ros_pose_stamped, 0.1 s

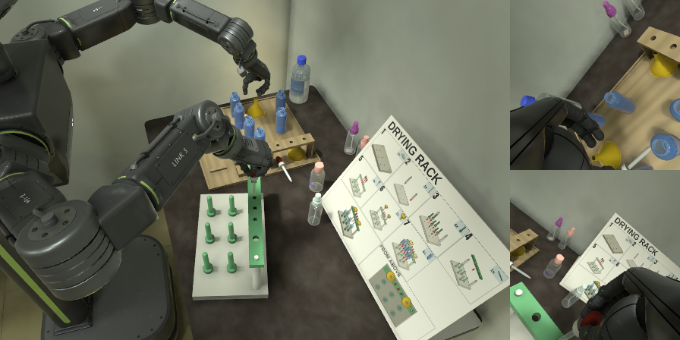R 511 -216 242, 1 5 -100, 100 0 1, 5, tips 12 30 104, 20 47 106, 5 47 105, -9 36 47, -18 35 43. L 600 158 157, -27 15 -95, -96 -10 26, 28, tips 12 -19 105, 19 -59 105, 6 -60 105, -9 -34 55, -18 -33 50. Base. Camera 383 -762 875, 15 65 -75, 97 -24 -1
right_pose: {position: {x: 0.5112, y: -0.2157, z: 0.2423}, orientation: {x: -0.707, y: -0.707, z: -0.024, w: 0.014}}
right_gripper: {position: 0.0048}
right_thumb: {thumb_x: 0.0123, thumb_y: 0.0295, thumb_z: 0.1044}
right_index: {index_x: 0.0201, index_y: 0.0472, index_z: 0.1060}
right_middle: {middle_x: 0.0053, middle_y: 0.0467, middle_z: 0.1049}
right_ring: {ring_x: -0.0088, ring_y: 0.0357, ring_z: 0.0469}
right_little: {little_x: -0.0183, little_y: 0.0349, little_z: 0.0430}
left_pose: {position: {x: 0.5999, y: 0.1577, z: 0.1573}, orientation: {x: 0.727, y: -0.669, z: -0.151, w: 0.038}}
left_gripper: {position: 0.0282}
left_thumb: {thumb_x: 0.0123, thumb_y: -0.0187, thumb_z: 0.1047}
left_index: {index_x: 0.0194, index_y: -0.0593, index_z: 0.1051}
left_middle: {middle_x: 0.0055, middle_y: -0.0598, middle_z: 0.1053}
left_ring: {ring_x: -0.0086, ring_y: -0.0335, ring_z: 0.0553}
left_little: {little_x: -0.0182, little_y: -0.0329, little_z: 0.0502}
base: {forward: 0.0000, left: 0.0000, turn_left: 0.000}

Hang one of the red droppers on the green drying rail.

right_pose: {position: {x: 0.5104, y: -0.2165, z: 0.2370}, orientation: {x: -0.706, y: -0.707, z: -0.038, w: 0.011}}
right_gripper: {position: 0.0000}
right_thumb: {thumb_x: 0.0152, thumb_y: 0.0407, thumb_z: 0.1006}
right_index: {index_x: 0.0178, index_y: 0.0373, index_z: 0.1021}
right_middle: {middle_x: 0.0053, middle_y: 0.0448, middle_z: 0.1040}
right_ring: {ring_x: -0.0090, ring_y: 0.0359, ring_z: 0.0466}
right_little: {little_x: -0.0179, little_y: 0.0349, little_z: 0.0430}
left_pose: {position: {x: 0.5999, y: 0.1575, z: 0.1573}, orientation: {x: 0.727, y: -0.669, z: -0.151, w: 0.038}}
left_gripper: {position: 0.0281}
left_thumb: {thumb_x: 0.0124, thumb_y: -0.0187, thumb_z: 0.1047}
left_middle: {middle_x: 0.0055, middle_y: -0.0600, middle_z: 0.1053}
left_little: {little_x: -0.0181, little_y: -0.0329, little_z: 0.0503}
base: {forward: 0.0000, left: -0.0001, turn_left: 0.000}
